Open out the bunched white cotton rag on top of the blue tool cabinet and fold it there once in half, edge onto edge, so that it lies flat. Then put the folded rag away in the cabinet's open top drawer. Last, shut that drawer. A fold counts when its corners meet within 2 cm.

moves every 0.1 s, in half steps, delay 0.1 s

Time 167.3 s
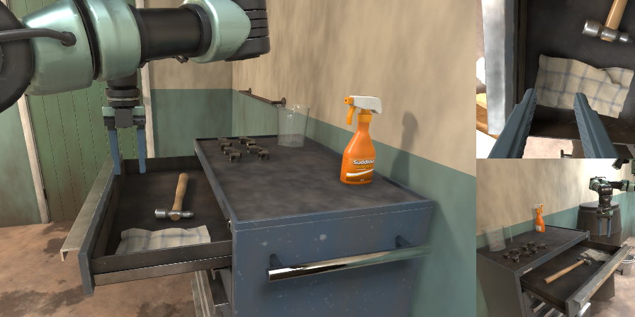C518 R442563407500600500596500527042e501492360

R548558454500464500500
R548558454500464500506
R547558456500464500500
R541558460500470500504
R532560468500476500500
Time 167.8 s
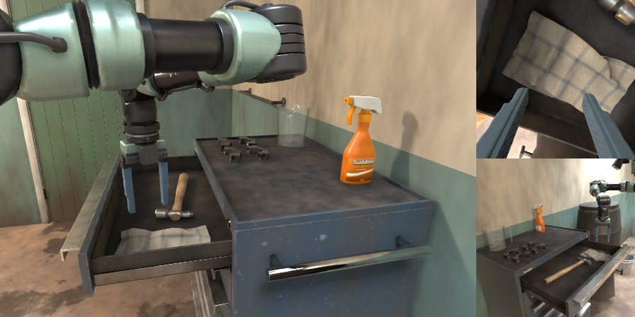C518 R455579395500600500582499557059e511498347

R521564480500484500500
R509566493
R503562499
R500554500
R500542500
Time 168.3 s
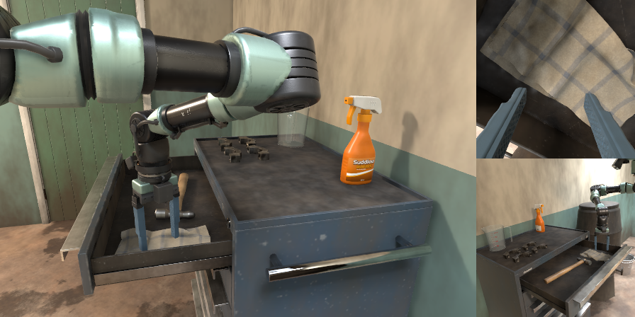C518 R460598390500600500574500567063e513509344

R500528500
R500518500
hold
R502504501501500498505
hold
